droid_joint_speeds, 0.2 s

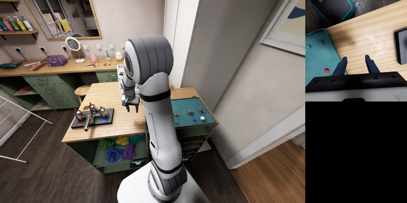R joints 4 17 118 0 46 -148, 500 -29 105, -1 0 -100, 59 81 0, 51. Torso joints 480. Base. Head -31 43. Camera -5 108 657, 63 -38 -68, -51 -86 0

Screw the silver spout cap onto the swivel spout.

[0.53, -0.08, 0.23, 0.01, -0.15, 0.04, 0.53, 0.000, 0.000, 0.000, 0.00, 0.00, 0.00]
